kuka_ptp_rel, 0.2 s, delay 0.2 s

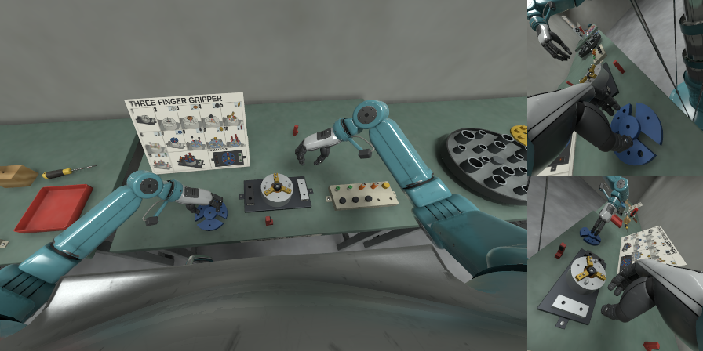R joints 30 33 -24 98 69 -84 -47, 440 -190 168, -1 0 -100, 25 97 0, 29, tips 15 25 125, 24 69 126, 6 69 126. L joints 14 42 -36 105 70 -64 -53, 338 176 60, -1 0 -100, -14 99 0, 54, tips 15 -13 124, 24 -81 126, 6 -82 126. Torso joints 458. Base. Camera 96 -5 651, 53 -4 -85, -8 -100 0

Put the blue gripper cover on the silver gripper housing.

R: PTP_REL {A1 -2.65, A2 1.85, A3 4.62, A4 -0.37, A5 -2.00, A6 1.41, A7 3.08}
R: GRIP(29.2)
L: PTP_REL {A1 -0.02, A2 -0.03, A3 -0.01, A4 -0.13, A5 0.04, A6 0.05, A7 -0.13}
L: GRIP(54.0)
